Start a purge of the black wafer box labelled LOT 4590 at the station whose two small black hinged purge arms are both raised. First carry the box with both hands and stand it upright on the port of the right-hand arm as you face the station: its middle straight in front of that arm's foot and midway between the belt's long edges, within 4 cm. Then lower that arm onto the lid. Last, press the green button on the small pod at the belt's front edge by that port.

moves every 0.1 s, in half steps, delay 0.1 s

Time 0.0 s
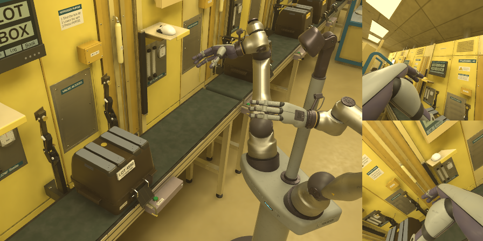C534 R528659595426540446449518584106t516488636i528615637m505616638r482616634 L573659504420531552559557557105t517512636i528385637m505384638r482384634

hold
Lt508496501i500496499m500499500
Lt540471501i501489495m500488499r500496499
Lt563438485i503473485m500473494r498484494
Lt556410463i504465475m500458482r497470485
Lt514403448i504468474m500460477r497470483
Lt483428456m500476483r497472479
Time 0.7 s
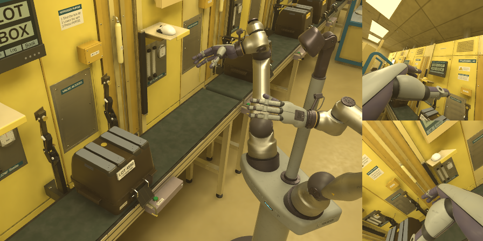C534 R528659596426540446449518584106t516488636i528615637m505616638r482616634 L573659504420531552559557557082t579458625i531360624m505358632r481369628

Lt477463477i501496495m500489490r499487489
Lt488489494i499504504m500498498
Lt497499500i498519515m500509507r500504503
Lt503503503i496539518m500532518r502518513
Lt505506505i495549513m500547517r504541518
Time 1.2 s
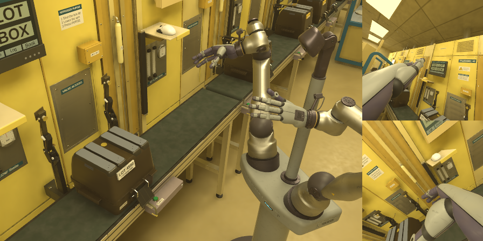C534 R528659596426540446449518584106t516488636i528615637m505616638r482616634 L573659504420531552559557557029t566388582i533349614m505335616r478345611

Lt504505504i496537505m500544510r505550513
Lm500530504r503536505
Lt502502501i499509498m500517501r502519500
Lm500511500r501510499
hold
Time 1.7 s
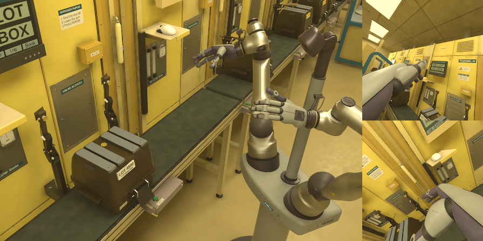C534 R528659596426540446449518584106t516488636i528615637m505616638r482616634 L573659504420531552559557557000t570393587i527399627m506391634r483397628

R498504496t500506501i499494501m500494500r501494500 L494504501501500498500i500501500
R495512494497502501500t500511501i499489501m500488500r501488500 L484510501502500497500
R489526485493506500500t500511501i499487500m500488500r501488500 L464520500503498492500
R481542478489508498500t500512500i499489500m500488500r501489500 L443532498503496488500
R472556471486510495500t500511500i499490500m500488500r501489500 L426542495507496483500
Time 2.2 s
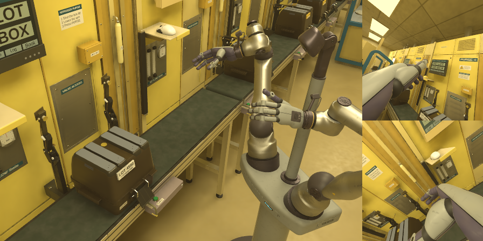C534 R527662594424538447451520585091t517498637i527604638m505606638r483606634 L570661505421533552561554558000t571394588i527402626m505397633r484404628

R465564469483510496500t500511500i499489500m500488500r501488500 L415550493510498482500
R461568468482510498500t500512500i499490500m500488500r501489500 L407554490511498481500
R460570473482510498500t500511500i499490500m500488500r501488500 L410554487509500480500
R458570476482508495500t500510500i499491500m500495500r500495500 L409556484509500480500
R456570479482506495500t500502500i500495500m500495500r500495500 L409556481510500482500
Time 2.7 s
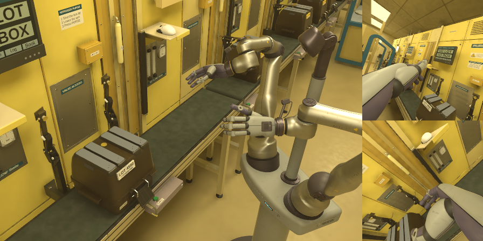C534 R517679586420532449460534585057t517514637i526589638m505588638r485589634 L547675503427542554568538562000t571394588i527402626m506397633r484404628

R456572482480506494500t500502500i500496500m500497500r500497500 L409556481510500482500
R455572484481504492500t500502499i500497499m500498499 L410558479510502482500
R454572486481504492500t501513498i499491498m500496499 L413560479511502483500
R452572489478504493500t500501500i500498500m500499500 L412562476511502483500
R454572493478502493500t500508499i500496500m500497500 L414560477510502485500
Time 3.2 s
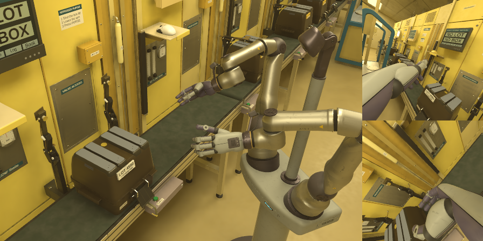C534 R504699582419527448467552579043t517522636i525580637m505582637r485583634 L522692498437549560575519564000t571394588i527402626m505397633r484404628

R453572494480502491500t499495501i500505501m500501501 L413562475511502488500
R452574496478502490500 L413566475512504486500
R452572499476500489500 L417564477511504488500
R450574502476500486500i500501500m500501500 L415568476511502488500
R453572504476500486500 L419566476512502489500
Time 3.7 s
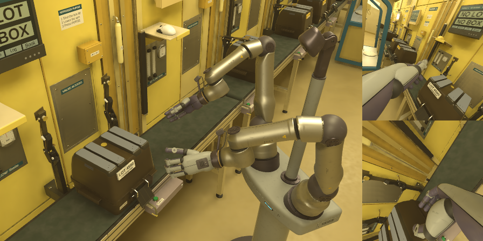C534 R491719580421522443473570566044t516522637i525582638m505582638r485583634 L499710492446551567579502561000t571394588i527402626m506397633r484404628

R453570504476498486500 L420568475511504491500
R451570508476498486500 L420572475511504491500
R453570509476498486500 L422574476513502492500
R456564508476498486500 L425572478513502492500
R456564508477498484500 L424576477513502492500
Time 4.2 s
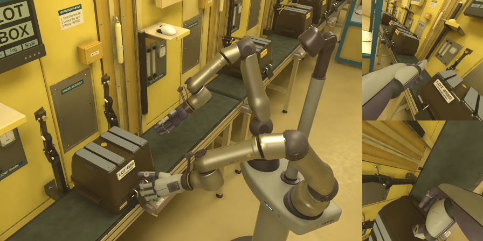C534 R478738582424518437482587546045t516521637i525582638m505582638r485583634 L478730486454548575581487558000t571394588i527402626m505397633r484404628

R459562511478496483500 L426576481512502493500
R456560511476496481500 L426580484513502495500
R456558511476498481500 L429584487513502495500
R460554509480498484500 L434580494513502495500
R463550508482498483500 L438578501515502496500
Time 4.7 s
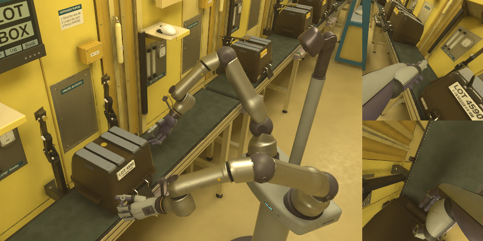C534 R467754585429514431496597524045t516521637i525582638m506582638r485583634 L458751482461542582581474552000t571394588i527402626m506397633r484404628

R468540507484498484500 L452562511512502496500
R474532506486498488500 L461550515509500497500
R482522505490500493500 L473534515507500500500
R487514501495500497500 L483524510504500501500
R493506500498500499500 L492510504
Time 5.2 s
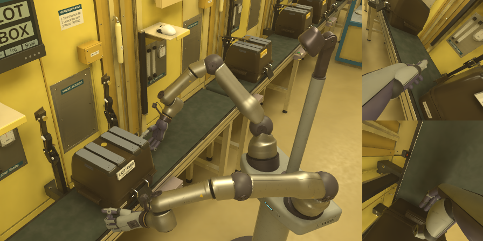C534 R459765586432512428508599510045t516521637i525582638m505582638r485583634 L446768485465534587581465547000t571394588i527402626m506397633r484404628

hold
hold
hold
hold
R497506498 L494502508
R491514492 L489506517
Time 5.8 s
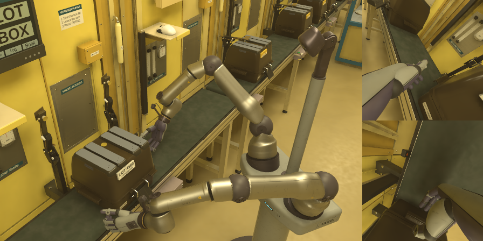C534 R458765586432512428508599509045t516521637i525582638m506582638r485583634 L445769485464534587581465547000t571394588i527402626m506397633r484404628

R481524485 L482510526
R476526479 L476514535
R469524474 L475516544
R469516471 L479516541
R472508471 L484512538
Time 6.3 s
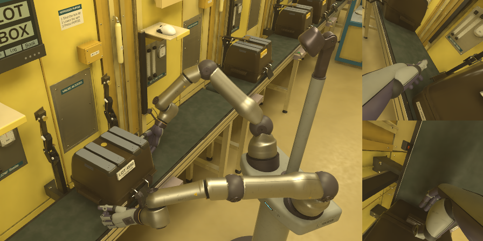C534 R452771582432512428508599509045t516521637i525582638m505582638r485583634 L441772493464534587581465547000t571394588i527402626m506397633r484404628

R476502474 L489512534
R480500479 L494506527
R484498484 L497504522
R489498488 L499502516
R495500494 L501502513
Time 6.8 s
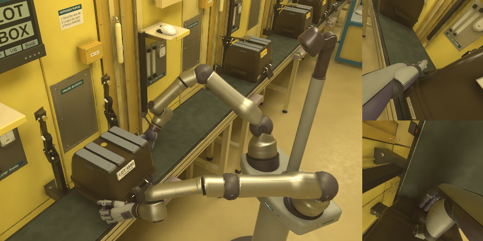C534 R446772576432512428508599509045t516521637i525582638m505582638r485583634 L438774501464534587581465547000t571394588i527402626m505397633r484402627

L502500511503502499500r500503500
R500500500
Lr500505500
Lm500501500r501506500
Rt500504500i500497500m500497500r500497500
Rt500506500i500495500m500495500r500494500 Lm500502499r501507500
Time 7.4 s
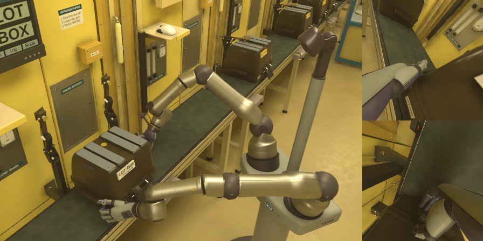C534 R445772575432512428508599509044t516521637i525582638m505582638r485583634 L438774502464534587581466547000t571394588i527402626m506396633r484401627

Rm500495500
Rt500505500i500495500m500495500r501494500 Lr501508501
Rt500504500i500495500m500495500r501494500
Rt500504500i500495500m500495500r501494500 Lr501509501
Rt500505500i500495500m500495500r501494500
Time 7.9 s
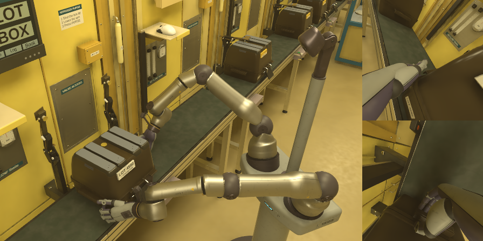C534 R445772575432512428508599509029t516529637i525574638m505574638r486574634 L438774502464534587581466547000t571394588i527402626m505397633r484401627

Rt500505500i500495500m500495500r500499500 Lm500501501r501510500
Rt500505500i500500499m500500499
Rt500505500i500501500r500500499 Lm500500501
Rt500505500 L502500508r501509500
Rt500505500 Lm500499500
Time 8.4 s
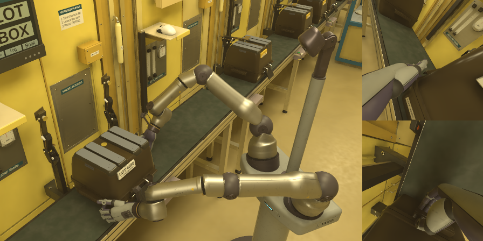C534 R445772575432512428508599509021t517536637i524573638m506573638r486573634 L438774502464534587581466547000t571394588i527402626m506398633r484403627

Rt500505500m500500501 Lr501509499
Rt500505500
Rt500501499i500498499 Lr501509499
R502492501t501513495i499490497m500496498r500498499 L504500515
R501486503t503525489i499483495m500492497r500496499 L509500518
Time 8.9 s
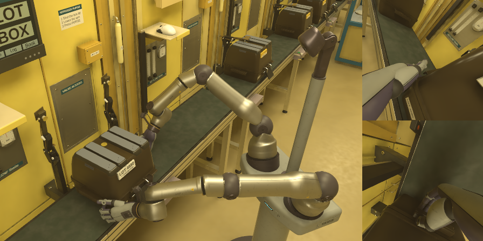C534 R445772575432512428508599509017t517540637i524573638m505573638r486573634 L438774502464534587581466547000t571394588i527402626m505397633r484404627

R499488502500498500500t504532484i498476492m500489495r500494498 L512498518501500498500
R500492500500496500500t503527487i498475491m500489495r501493498 L512498511
R499494502500492500500t502525488i498474491 L520498509
R499496504498488499500 L529498508503498499500r501507500
R499496504499486497500r501493498 L532500507501496498500
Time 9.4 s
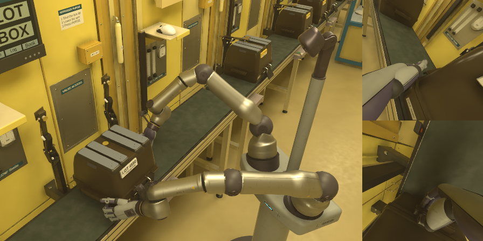C534 R445770576435512425507599509010t518546635i524574638m505572637r486573634 L441774504463534587581466548000t571394588i527402626m506397633r484404627

R501498503501488498500 L528500505
R499496502500492500500 L523500506501500498500r501507500
R500498500500494500500 L513500502501500498500
L500500490
R499496497 L489502480501500498500r501507499
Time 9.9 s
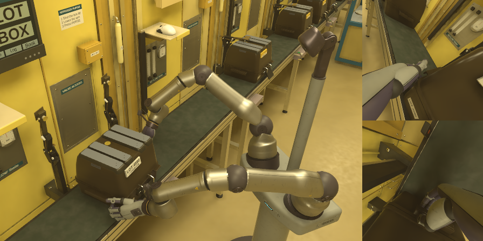C534 R446770577441511420507599509010t518546635i524573638m505572637r486573634 L446774504461534586580466550000t571394588i527402626m506397633r484405628

L490506483r500504499
Rt501524489m500490496r501492497 L493508493r500497500
L496516502r499494500
L498518503r499494500
L499512502
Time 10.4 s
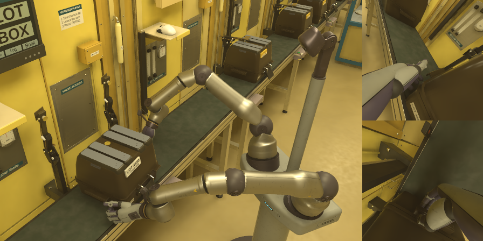C534 R446770577441511420507599509010t518546635i524573638m505571637r486573634 L444777502461534586580465549000t571394588i527402626m505397633r484407627

Lr500497500
hold
Lr500496501
L499504502r500495501
Rt500524489m500491496 L497500505r500494501
L492496512
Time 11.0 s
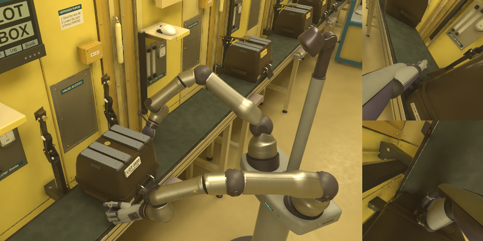C534 R446770577441511420506599509010t518546635i524573638m506571637r486573634 L443777502461534586579465550000t571394588i527402626m505397633r484406627

L484498520r500495500
L476500527
L475500529
L480500525r500499500
R500496500503500499500 L489498517t500501500
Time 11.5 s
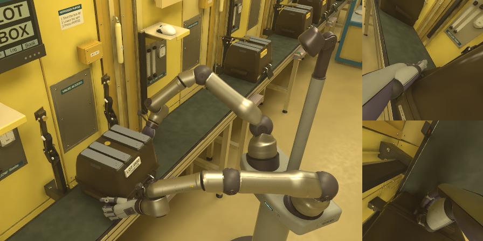C534 R446770577441511420507599509010t518546635i524573638m505571637r486573634 L438777508461534586579465550000t571394587i527402626m505397633r484402627

R500492500503500502500t499523489i498475490r501492497 L499494516r500501500
R499488497504498505500 L501486513r500502500
R502484494504498505500 L500476510
R506478492505500503500 L503468507i500501500r500502500
R510474490503500502500 L505462503t500500501i500502500
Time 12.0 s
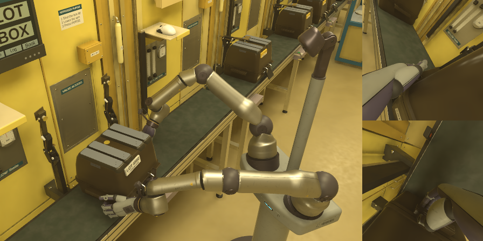C534 R445768578440511421503599511009t518547634i524574638m506571637r486571633 L438775509462532587579463549000t571395587i527400626m506397633r484403627

R511474488t498522490i498473490m500492497 L507464500
R509478487502498501500 L508470498i500503500
R509484487 L506476499
R507490490 L503482502i500504500
R504494491t497521490 L502486504
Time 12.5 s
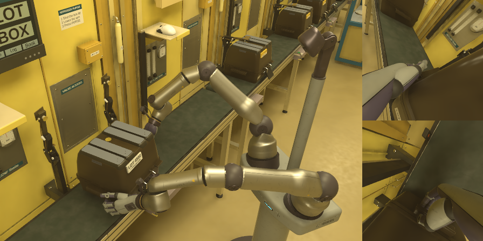C534 R448764576440511421501599512009t519547634i524574638m506570637r486570633 L440770508462532586579463549000t571395588i527400626m506397633r484404627

hold
Li500504500
Li500505500
R502496494 Lt501500500
R507496500t496521491 L502488511496502502500
R514496505502500501500 L509486518494504501500t500500499i499505500
R525496517 L519486530494506501500t501501500
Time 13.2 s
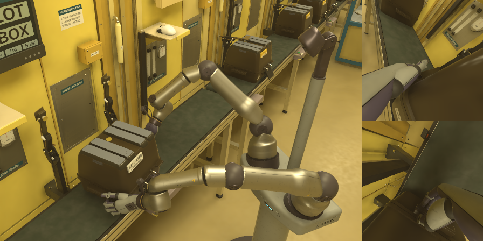C534 R449764576439511421501599512009t518546635i524574638m505570637r486570633 L441770508463533587579462548000t572395588i527401626m505397633r484404627

R537496528502500501500 L526486540493510500500t501501500i499506500
R548496543503502499500 L536486554492514497500t500501500
R554496552503504499500 L539484563493516495500
R555496562t495521490m500494498 L540484573492516494500t499500500
R548498564502502501500 L533484576491518492500i499506500
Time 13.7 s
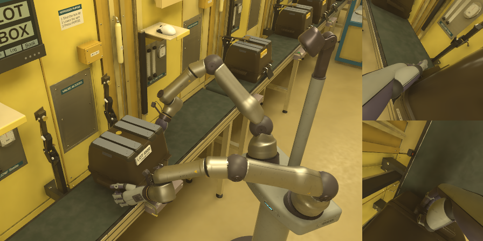C534 R461763588437511423501599513009t518546635i524574638m506570637r487569632 L451769520473537589581459542000t571395588i527401626m505397633r484404627

R544500571502504501500 L526486583491518489500t500499500
R536502571 L519486586492518487500i499507500
R527504567501502498500 L512488581495516489500
R521506558501502498500 L507492571497514491500
R516508547503502499500 L504494561498514492500
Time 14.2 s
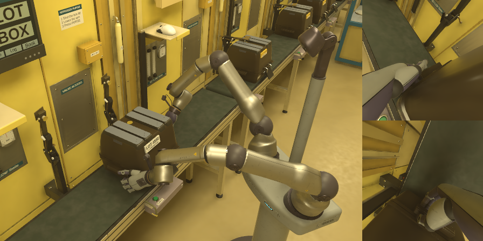C534 R471764608433510426502599512009t518547635i524574638m505570637r487570632 L457769540491543590580450533000t571395588i527402626m506397633r484403627

R510508536 L502496550499512494500
R505508521t494520491i498472489 L501498534
R502510511 L499500526499504502500m500501500r500502500
R500514500 L500504514499504502500
R498518496501500498500 L499510509m500502500
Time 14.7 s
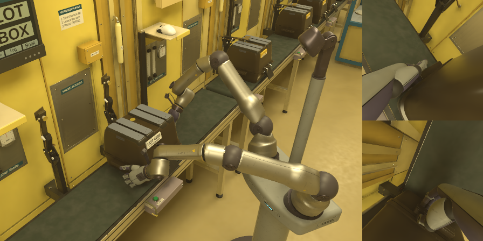C534 R473768616433510427502599512009t518547635i524574638m506570637r487569632 L458771548498544590578444529000t571395588i527403626m505396633r484402627

R499516494501500496500 L498510506i500504500r500503499
R500514493497498493500 L498508503
R500510493497498493500 L499504502r500503500
R498506492500498493500 L499506502i500501500r500503500
R498506492
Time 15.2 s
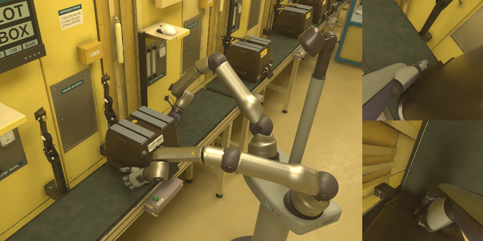C534 R473771617432510427505599510009t516545635i524572638m505570637r486571633 L458775549499544590579445528000t571395588i527406626m506398633r484405627

R498506492501498496500i498475490 Li500499500r500501500
Li500498500m500501499
Li500497501r500500501
R500500500500500500500 Li500497500
Lr500500501
